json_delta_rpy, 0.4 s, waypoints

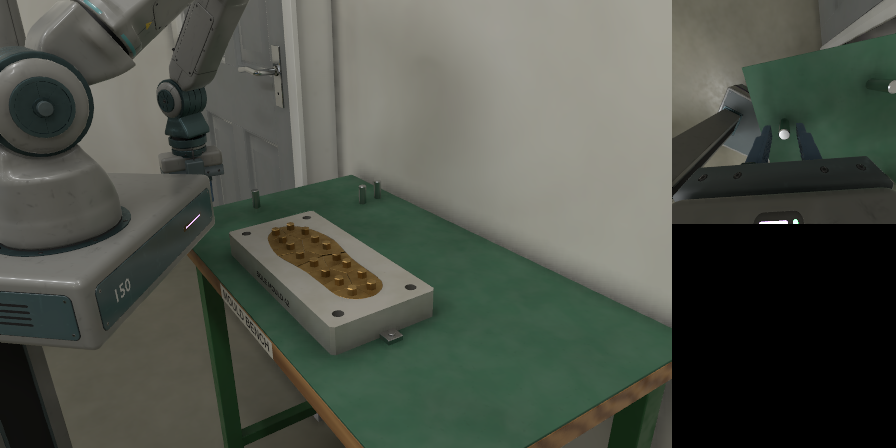R 61 380 818, -1 0 -100, 82 57 0, 34. Base. Camera 531 -580 1231, -18 90 -40, 98 18 -4

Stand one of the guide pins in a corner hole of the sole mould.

{"arm": {"position": {"x": 0.8, "y": 0.7, "z": -6.3}, "rotation": {"roll": 0.1, "pitch": 0.0, "yaw": 0.0}}}
